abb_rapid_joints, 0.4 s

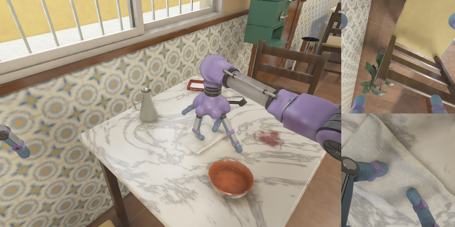R joints 28 31 60 64 -113 -58, 601 -566 769, 0 0 -100, 17 99 0, 50, tips 0 -35 179, 143 0 160, 0 35 179, -146 0 157. L joints 76 -15 19 30 -114 114, 798 75 998, 6 5 -100, -47 -88 -7, 195, tips 0 110 179, 110 0 179, 0 -110 179, -110 0 179. Camera 269 5 1326, 56 -60 -58, -74 -67 -3
T_ROB_R: MoveAbsJ [28.1,31.0,60.5,63.9,-112.5,-58.3], vmax, fine, tool0;
T_ROB_R: g_MoveTo 50.4;
T_ROB_R: Set_thumb [0.0,-35.1,178.8];
T_ROB_R: Set_index [143.1,0.0,160.2];
T_ROB_R: Set_middle [0.1,34.9,178.9];
T_ROB_R: Set_ring [-145.9,0.0,157.2];
T_ROB_L: MoveAbsJ [75.7,-15.0,19.1,30.1,-113.7,113.5], vmax, fine, tool0;
T_ROB_L: g_MoveTo 195.4;
T_ROB_L: Set_thumb [0.0,109.8,178.8];
T_ROB_L: Set_index [109.9,0.0,178.8];
T_ROB_L: Set_middle [0.0,-109.9,178.8];
T_ROB_L: Set_ring [-109.9,0.0,178.8];

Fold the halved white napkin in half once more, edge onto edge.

T_ROB_R: MoveAbsJ [28.1,31.0,60.6,63.8,-112.8,-58.0], vmax, fine, tool0;
T_ROB_R: g_MoveTo 53.2;
T_ROB_R: Set_thumb [0.0,-36.4,178.8];
T_ROB_R: Set_index [147.1,0.0,156.2];
T_ROB_R: Set_middle [0.1,38.0,178.9];
T_ROB_R: Set_ring [-146.0,0.0,157.1];
T_ROB_L: MoveAbsJ [75.8,-15.0,19.0,30.1,-113.7,113.5], vmax, fine, tool0;
